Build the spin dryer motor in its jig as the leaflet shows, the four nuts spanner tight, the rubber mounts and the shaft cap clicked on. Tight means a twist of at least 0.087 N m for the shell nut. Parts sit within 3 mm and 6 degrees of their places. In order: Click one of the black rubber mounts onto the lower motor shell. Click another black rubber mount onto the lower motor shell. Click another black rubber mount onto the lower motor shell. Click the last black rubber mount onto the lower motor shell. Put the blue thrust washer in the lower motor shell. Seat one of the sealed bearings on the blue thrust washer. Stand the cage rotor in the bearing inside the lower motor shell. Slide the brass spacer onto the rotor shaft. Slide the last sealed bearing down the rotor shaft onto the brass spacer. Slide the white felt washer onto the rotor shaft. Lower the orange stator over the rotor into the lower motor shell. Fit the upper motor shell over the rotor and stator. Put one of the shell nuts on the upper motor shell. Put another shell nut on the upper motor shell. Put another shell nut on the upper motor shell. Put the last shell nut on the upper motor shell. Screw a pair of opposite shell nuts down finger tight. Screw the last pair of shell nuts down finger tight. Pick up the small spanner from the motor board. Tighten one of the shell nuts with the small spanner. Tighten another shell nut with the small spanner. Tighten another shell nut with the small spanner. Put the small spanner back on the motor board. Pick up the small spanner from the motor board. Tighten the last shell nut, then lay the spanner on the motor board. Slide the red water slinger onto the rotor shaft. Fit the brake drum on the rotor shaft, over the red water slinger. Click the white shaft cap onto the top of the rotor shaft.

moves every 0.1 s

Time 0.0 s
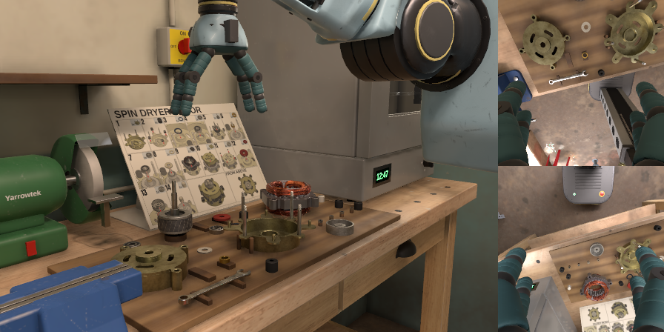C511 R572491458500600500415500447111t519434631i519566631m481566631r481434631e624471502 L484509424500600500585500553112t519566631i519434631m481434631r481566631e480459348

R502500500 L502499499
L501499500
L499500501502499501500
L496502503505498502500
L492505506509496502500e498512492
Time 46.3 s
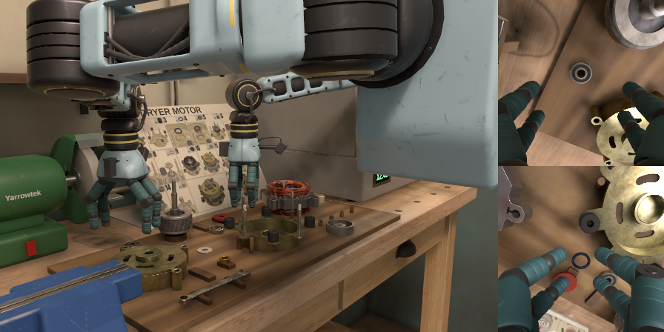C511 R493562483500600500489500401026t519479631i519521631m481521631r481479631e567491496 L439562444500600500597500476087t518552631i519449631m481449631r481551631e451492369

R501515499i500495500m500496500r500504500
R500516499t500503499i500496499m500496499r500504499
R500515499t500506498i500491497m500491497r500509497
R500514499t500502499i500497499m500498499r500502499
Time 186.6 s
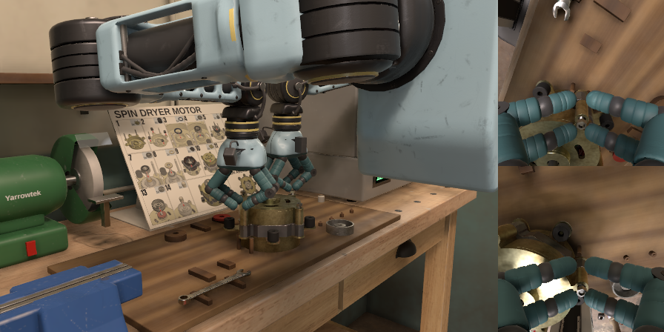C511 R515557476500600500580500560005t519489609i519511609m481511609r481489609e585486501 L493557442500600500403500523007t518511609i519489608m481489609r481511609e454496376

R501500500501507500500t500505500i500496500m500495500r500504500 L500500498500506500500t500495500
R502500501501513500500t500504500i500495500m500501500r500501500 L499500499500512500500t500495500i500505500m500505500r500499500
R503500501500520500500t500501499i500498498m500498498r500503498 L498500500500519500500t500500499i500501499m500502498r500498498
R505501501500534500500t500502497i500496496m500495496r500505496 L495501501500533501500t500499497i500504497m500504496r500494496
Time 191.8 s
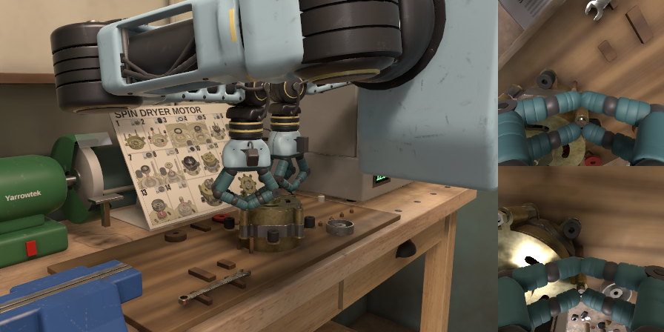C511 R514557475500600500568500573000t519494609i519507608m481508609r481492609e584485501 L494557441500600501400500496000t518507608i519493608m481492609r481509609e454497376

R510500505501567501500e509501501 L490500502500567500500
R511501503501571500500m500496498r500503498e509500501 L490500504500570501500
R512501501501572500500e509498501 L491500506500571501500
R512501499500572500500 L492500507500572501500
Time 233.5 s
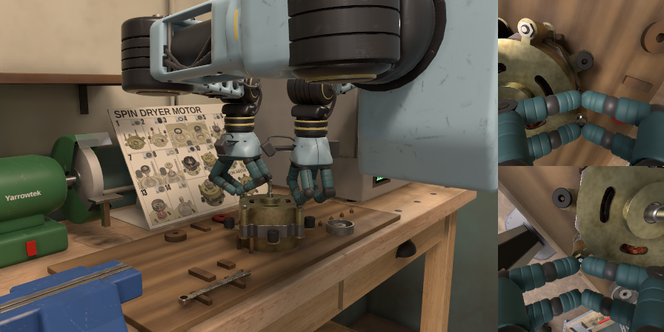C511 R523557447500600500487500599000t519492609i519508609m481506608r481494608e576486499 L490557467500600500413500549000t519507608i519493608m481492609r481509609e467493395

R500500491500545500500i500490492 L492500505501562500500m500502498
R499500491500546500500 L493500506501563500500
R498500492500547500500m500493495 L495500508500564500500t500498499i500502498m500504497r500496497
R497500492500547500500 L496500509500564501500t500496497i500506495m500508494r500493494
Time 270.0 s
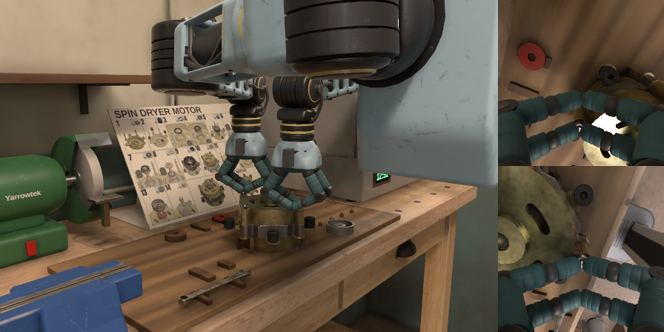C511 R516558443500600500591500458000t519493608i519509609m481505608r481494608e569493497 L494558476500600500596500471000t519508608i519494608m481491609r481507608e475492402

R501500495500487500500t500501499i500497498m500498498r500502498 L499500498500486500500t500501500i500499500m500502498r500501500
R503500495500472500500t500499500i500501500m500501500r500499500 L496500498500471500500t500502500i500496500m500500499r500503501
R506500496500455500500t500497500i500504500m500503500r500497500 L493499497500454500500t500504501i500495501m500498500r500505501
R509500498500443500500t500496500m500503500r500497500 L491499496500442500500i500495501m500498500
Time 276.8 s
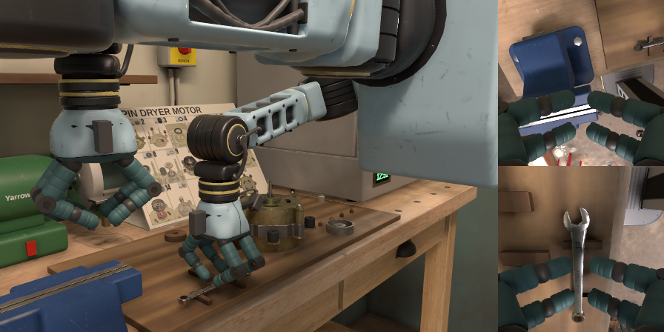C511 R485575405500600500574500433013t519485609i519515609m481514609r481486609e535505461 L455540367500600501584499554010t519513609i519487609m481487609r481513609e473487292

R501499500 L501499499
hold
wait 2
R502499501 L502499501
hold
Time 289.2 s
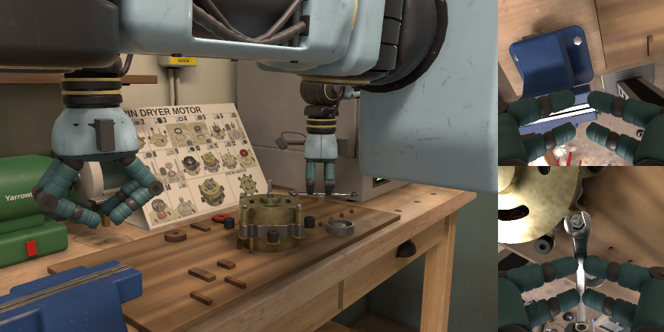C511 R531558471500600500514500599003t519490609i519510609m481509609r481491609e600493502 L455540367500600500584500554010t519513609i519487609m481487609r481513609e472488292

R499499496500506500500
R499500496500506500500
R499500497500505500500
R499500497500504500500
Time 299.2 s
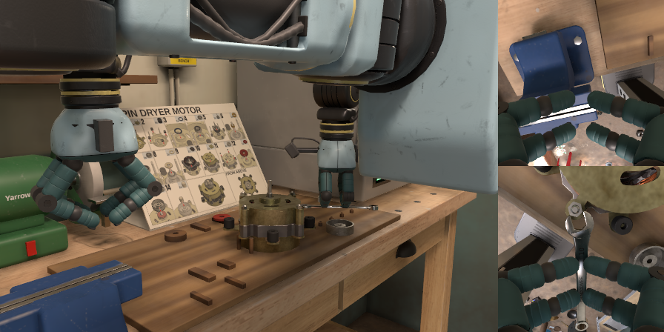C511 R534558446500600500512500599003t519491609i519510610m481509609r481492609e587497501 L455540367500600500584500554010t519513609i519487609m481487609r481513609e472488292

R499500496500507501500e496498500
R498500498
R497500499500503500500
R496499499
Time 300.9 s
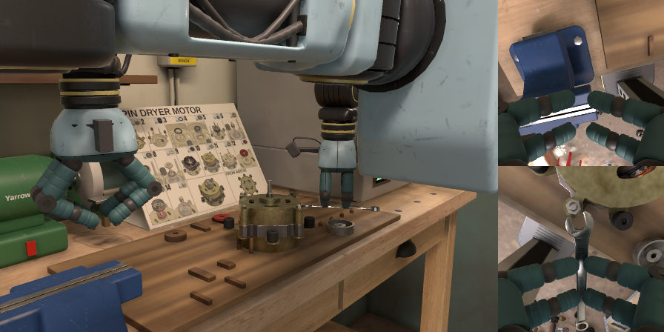C511 R535558445500600500518500598003t519491608i519510610m481509609r481492608e586496501 L455540367500600500584500554010t519513609i519487609m481487609r481513609e472488292

R502496500
R501494500
R501494500
hold
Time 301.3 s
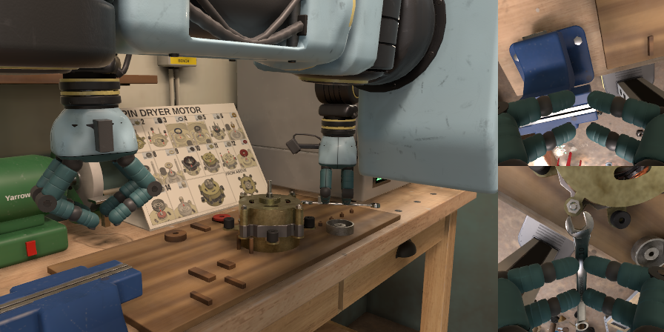C511 R535556445500600500518500598003t519491608i519510610m481509609r481492608e587496501 L455540367500600500584500554010t519513609i519487609m481487609r481513609e472488292

Rt500505497i500490491m500489490r500508495
hold
hold
hold
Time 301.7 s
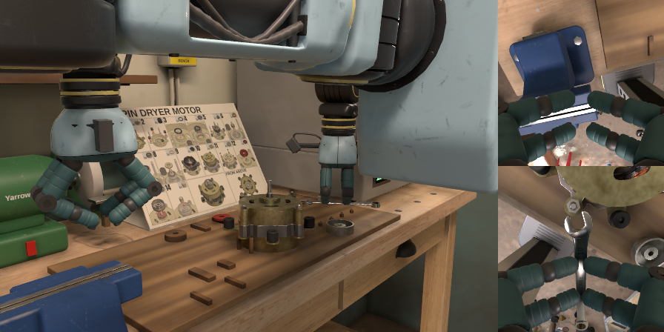C511 R535556445500600500518500598003t519490609i519509609m481508609r481491609e587495501 L455540367500600500584500554010t519513609i519487609m481487609r481513609e472488292

hold
R502500500
Ri500492494m500491492r500509492
hold
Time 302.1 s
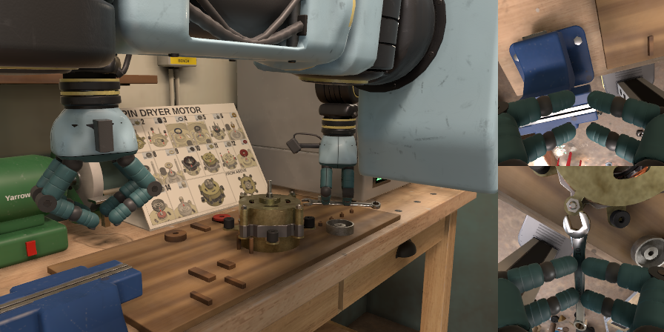C511 R535556445500600500518500598002t519489610i519508607m481507607r481490610e587495501 L455540367500600500584500554010t519513609i519487609m481487609r481513609e472488292

Rt500507494i500493496m500492494
hold
hold
R501500501500498500500
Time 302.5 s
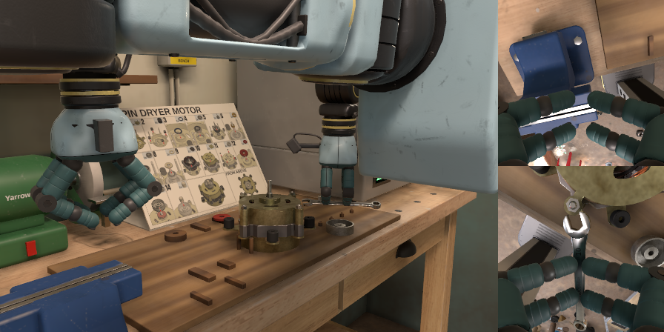C511 R535556445500600500518500598002t519489610i519508607m481507607r481490610e587495501 L455540367500600500584500554010t519513609i519487609m481487609r481513609e472488292

R501500503500495500500i500494497m500492495r500510491
R502501505500492500500
R502501506500490500500
R502501507500489500500
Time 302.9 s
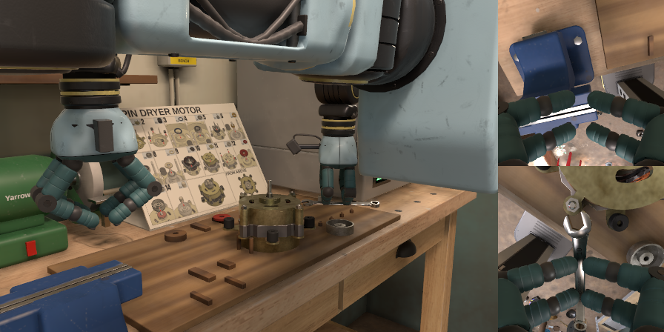C511 R535556447500600500508500600003t519490610i519509608m481508608r481491610e588495501 L455540367500600500584500554010t519513609i519487609m481487609r481513609e472488292

R501502507500489500500
R501502506500490500500
R500503503500493500500
R500502501
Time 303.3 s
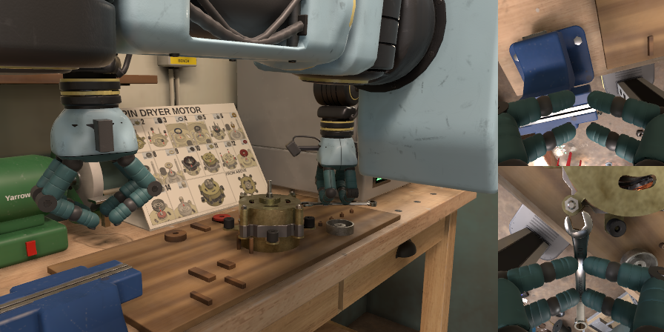C511 R535557449500600500497500600003t519490609i519509609m481508609r481491609e590495501 L455540367500600500584500554010t519513609i519487609m481487609r481513609e472488292

R499502500
R499501500
R499500500i500492494m500491492
hold
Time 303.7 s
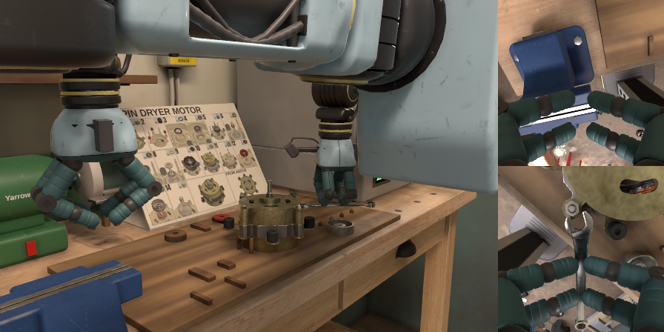C511 R534558449500600500497500600003t519491609i519510610m481509609r481491609e589495501 L455540367500600500584500554010t519513609i519487609m481487609r481513609e472488292

hold
hold
hold
R501499499
hold
hold
R501500499
R501500499
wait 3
R501499499502500500500
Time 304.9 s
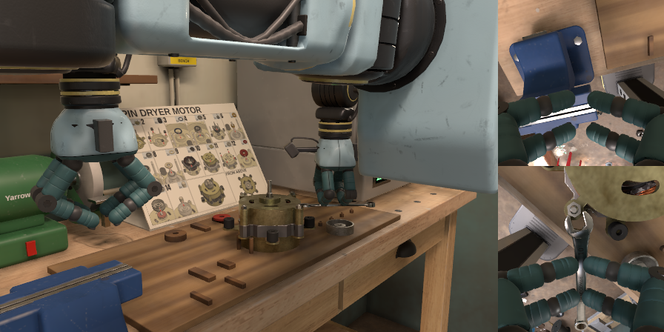C511 R534558448500600500497500600003t519491609i519510610m481509609r481491609e589495501 L455540367500600500584500554010t519513609i519487609m481487609r481513609e472488292

R501499498504500501500
R501499496504503500500
R501499495503506500500t500506497i500491493
R501500495501508500500
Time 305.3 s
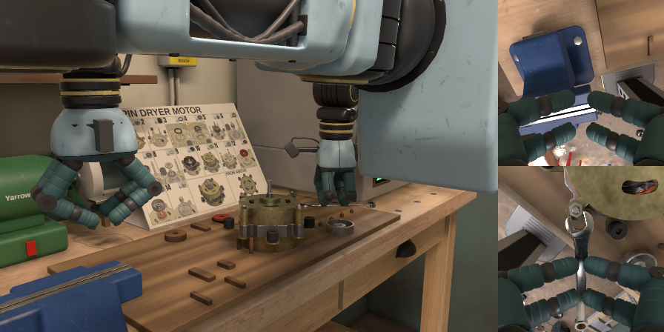C511 R534558447500600504500496600003t519491609i519510610m481509609r481491609e586496501 L455540367500600500584500554010t519513609i519487609m481487609r481513609e472488292

R501500495500508500500
R501500495500507500500
R500499495500507500500
R500499495499507500500
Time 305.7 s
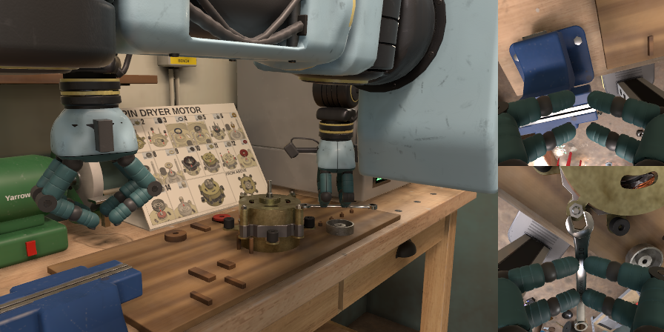C511 R534558446501600504510496599003t519491609i519510610m481509609r481491609e584496501 L455540367500600500584500554010t519513609i519487609m481487609r481513609e472488292

R499500496499507500500
R499500496498506501500
R498500497498504501500
R498500498497502501500
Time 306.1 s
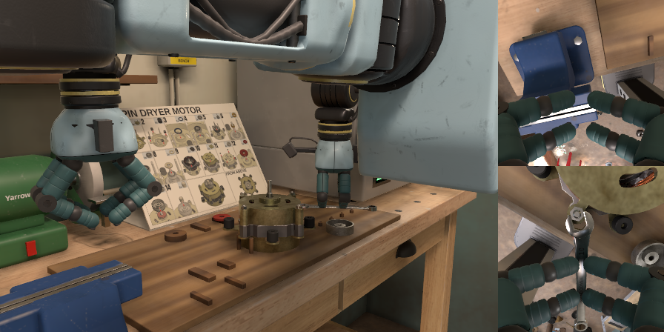C511 R533558445501600502517498598003t519491609i519510610m481509609r481491609e583497500 L455540367500600500584500554010t519513609i519487609m481487609r481513609e472488292

R498500499
R498500499498500500500
R498500499
R498500499i500490492m500490492
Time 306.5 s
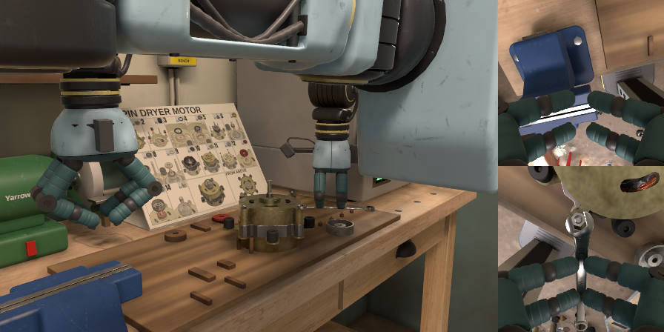C511 R532558444501600500518500598003t519491609i519510610m481509609r481491609e584497500 L455540367500600500584500554010t519513609i519487609m481487609r481513609e472488292

hold
hold
hold
hold
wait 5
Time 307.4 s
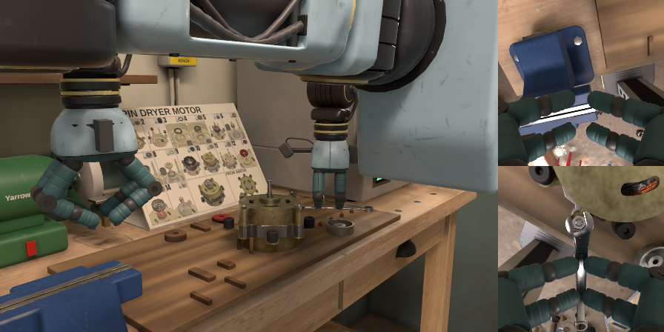C511 R532558444500600500518500598003t519491609i519510610m481509609r481491609e583497500 L455540367500600500584500554010t519513609i519487609m481487609r481513609e472488292

Rt500505496i500490491r500509493
R501500498500504501500
R500500495500511501500
R499500491501518501500
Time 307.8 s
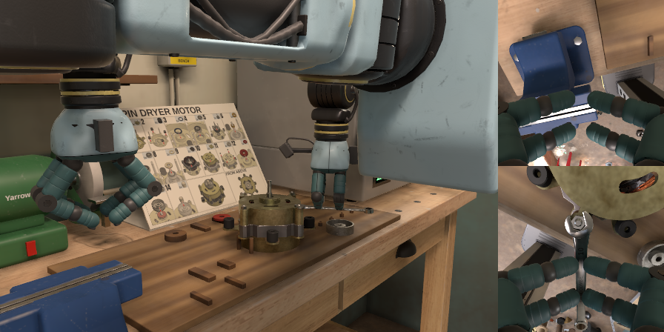C511 R531558443500600500525500597003t519491609i519510609m481508609r481491609e583498500 L455540367500600500584500554010t519513609i519487609m481487609r481513609e472488292

R498500489501522501500
R497499489500524500500
R496499489500524500500
R495499489500524500500
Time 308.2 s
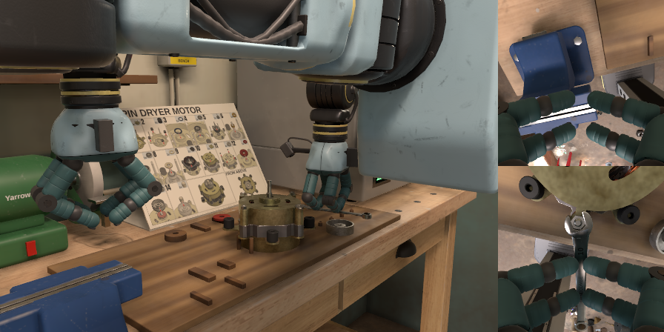C511 R530558440500600500551500586003t519490609i519510609m481509609r481491609e579499499 L455540367500600500584500554010t519513609i519487609m481487609r481513609e472488292

R495499490500524501500
R494499491500523501500
R495499492500520500500e489500497
R496499494500516500500e491500497
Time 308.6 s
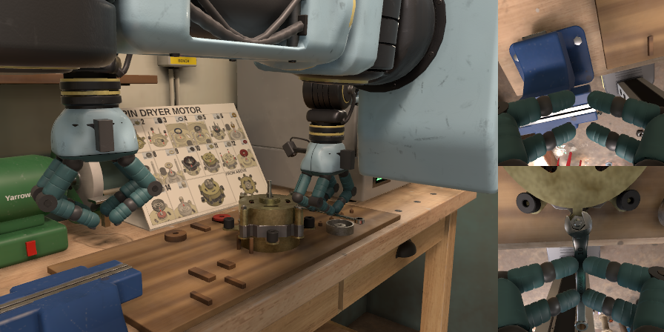C511 R528558437500600500571500570003t519490609i519510609m481509609r481491609e575501498 L455540367500600500584500554010t519513609i519487609m481487609r481513609e472488292

R497499495500511500500
R498499496500508501500
R501499500500499500500
hold
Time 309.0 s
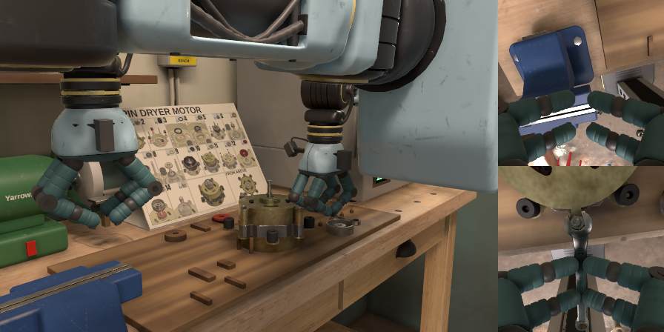C511 R528558437500600500575500566003t519490609i519510609m481509609r481491609e573501497 L455540367500600500584500554010t519513609i519487609m481487609r481513609e472488292

hold
hold
hold
R500500498500503501500
R499499497500505501500
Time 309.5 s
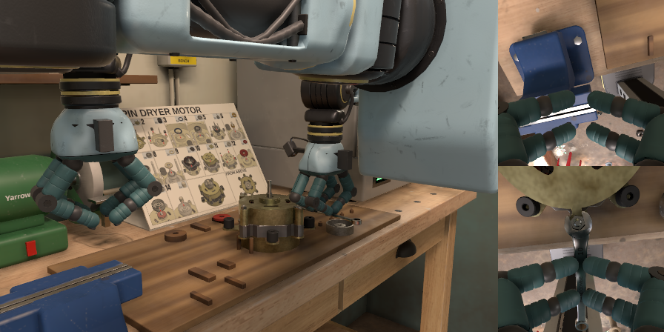C511 R528558437500600500575500566003t519490609i519510609m481509609r481491609e574501497 L455540367500600500584500554010t519513609i519487609m481487609r481513609e472488292

R498499497500506500500r500508494
R498499497500506500500
hold
hold
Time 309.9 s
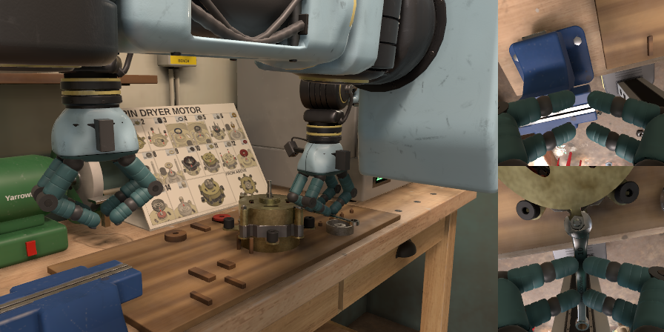C511 R527558436500600500579500562003t519490609i519510609m481509609r481492609e573501497 L455540367500600500584500554010t519513609i519487609m481487609r481513609e472488292

hold
R501499499501498500500
R502499499501495500500
R502499500501494500500
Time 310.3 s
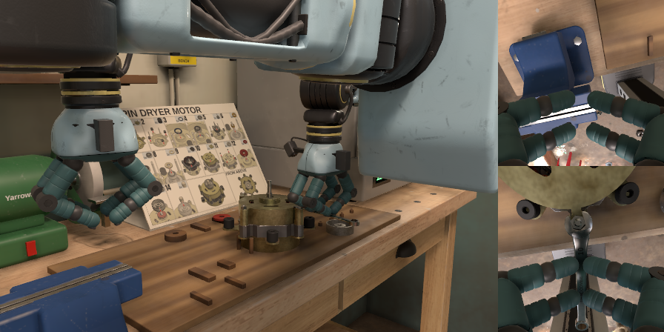C511 R527558436500600500577500564003t519491609i519510609m481509609r481491609e573501497 L455540367500600500584500554010t519513609i519487609m481487609r481513609e472488292

R503499500500494500500
hold
hold
hold
hold
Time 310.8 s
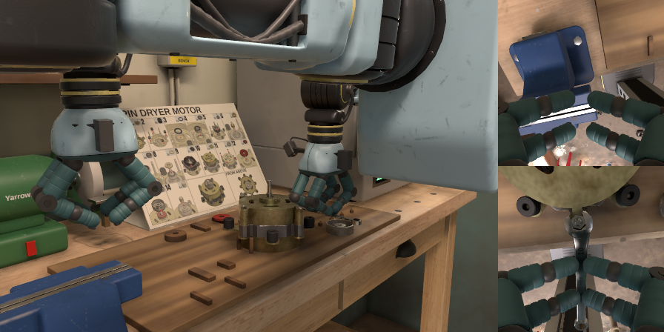C511 R528558437500600500575500566003t519491609i519510609m481509609r481491609e574501497 L455540367500600500584500554010t519513609i519487609m481487609r481513609e473488292

R502499500500497501500
R502499500500495501500
R502499500500495501500
R502499500501496500500
